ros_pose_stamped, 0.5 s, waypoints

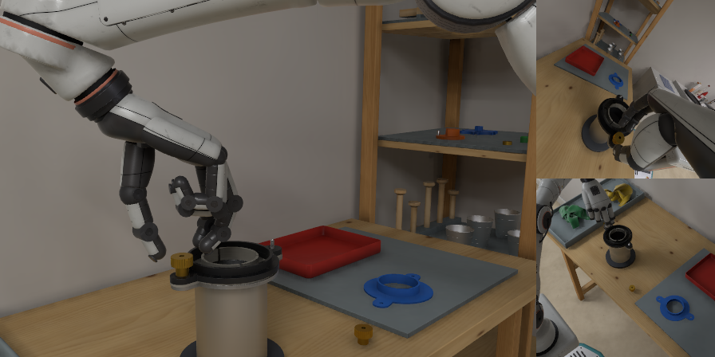R 593 231 203, -1 -4 -100, -22 -97 4, 39, tips 22 36 177, 33 97 178, 9 96 178, -14 57 94, -30 55 84. Base. Camera 27 574 404, 74 -64 -18, -65 -76 0
pose: {position: {x: 0.5935, y: 0.2307, z: 0.2027}, orientation: {x: 0.994, y: -0.110, z: -0.003, w: 0.022}}
gripper: {position: 0.0391}
thumb: {thumb_x: 0.0216, thumb_y: 0.0360, thumb_z: 0.1765}
index: {index_x: 0.0333, index_y: 0.0965, index_z: 0.1780}
middle: {middle_x: 0.0085, middle_y: 0.0964, middle_z: 0.1778}
ring: {ring_x: -0.0138, ring_y: 0.0572, ring_z: 0.0936}
little: {little_x: -0.0304, little_y: 0.0554, little_z: 0.0843}
base: {forward: 0.0000, left: 0.0000, turn_left: 0.000}

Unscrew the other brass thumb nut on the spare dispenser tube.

pose: {position: {x: 0.5937, y: 0.2311, z: 0.1891}, orientation: {x: 0.994, y: -0.110, z: -0.003, w: 0.021}}
gripper: {position: 0.0243}
thumb: {thumb_x: 0.0222, thumb_y: 0.0480, thumb_z: 0.1742}
index: {index_x: 0.0328, index_y: 0.0903, index_z: 0.1764}
middle: {middle_x: 0.0085, middle_y: 0.0901, middle_z: 0.1760}
ring: {ring_x: -0.0139, ring_y: 0.0572, ring_z: 0.0908}
little: {little_x: -0.0294, little_y: 0.0559, little_z: 0.0818}
base: {forward: 0.0001, left: -0.0001, turn_left: 0.000}
